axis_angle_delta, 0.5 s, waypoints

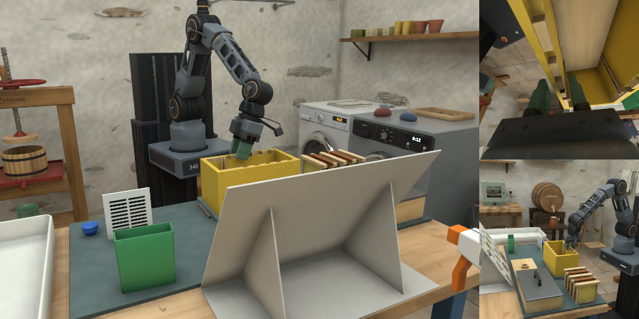R 481 -59 150, -7 -32 -94, 98 -21 0, 34. Base. Camera 1306 -671 441, -77 57 -29, 60 80 -1

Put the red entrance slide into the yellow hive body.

position: -1.1 -5.4 3.9; rotation: 0.20 -0.32 -0.93 15.0; gripper: 6.4
